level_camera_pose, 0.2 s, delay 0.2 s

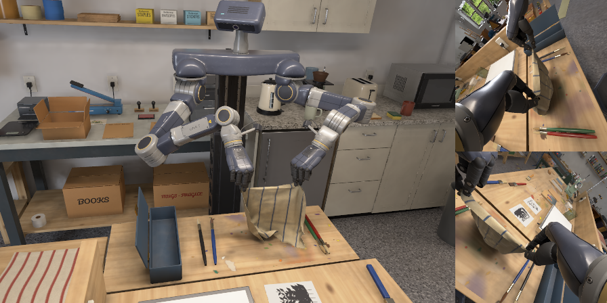R 77 566 897, 1 100 -1, 40 -1 -92, 0, tips 14 38 125, 19 51 126, 7 45 63, -10 43 56, -22 42 51. L 268 562 937, 0 100 0, 86 0 51, 0, tips 15 -39 125, 17 -53 126, 6 -45 62, -10 -43 56, -22 -42 51. Base. Camera 777, 2 44 90, 100 -5 0
R519641474501600499540499408000t500500500i500500500m500500500r500500500l500500500 L567641484500600500586500551000t500500500i500500500m500500500r500500500l500500500 B500500500

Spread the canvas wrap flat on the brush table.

R521629463501600499540499408000t502516495i501487494m500500501l501500500 L569628473500600499583500556000t501484494i502515494m500501501l501501501
